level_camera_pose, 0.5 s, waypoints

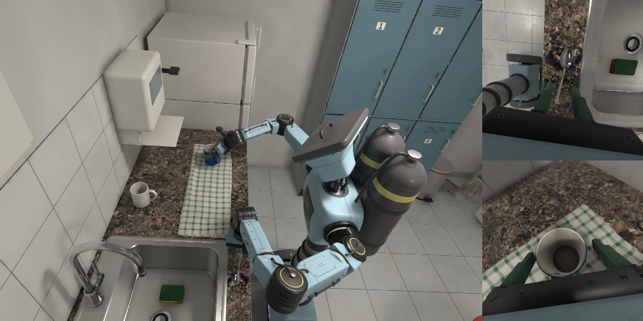R -85 987 1225, -62 72 32, 43 -2 90, 110. L 73 1002 598, -1 99 -17, -99 1 14, 35. Camera 1064, 5 65 76, 100 -8 0
R479747556438572532543498590110 L518750399499599483401501514035

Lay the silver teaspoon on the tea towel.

R493726554442576530545499589110 L519755397
